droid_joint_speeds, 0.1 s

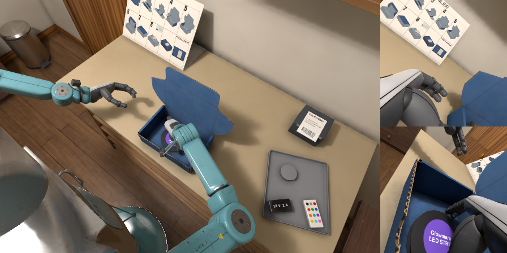R joints 66 24 -77 94 56 -54 7, 487 9 17, 1 1 -100, 48 88 1, 96, tips 16 -23 117, 21 112 121, 4 114 121. L joints 72 79 -100 124 144 15 23, 471 211 129, 28 -93 -25, -89 -35 30, 62, tips 15 -8 124, 21 -85 125, 4 -85 126. Torso joints 290. Base. Camera 207 -287 833, 39 29 -87, 61 -79 1

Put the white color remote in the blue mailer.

[0.00, 0.00, 0.00, 0.00, 0.00, 0.00, 0.00, 0.00, 0.013, 0.017, 0.012, 0.000, 0.000, 0.000, 0.000, 0.000, 0.000, 0.00, 0.00, 0.00, 0.00, 0.00, 0.00, 0.00, 0.35, 0.000, 0.000, 0.000, 0.000, 0.000, 0.000, 0.000, 0.000, 0.000, 0.000, 0.000, 0.000, 0.00]
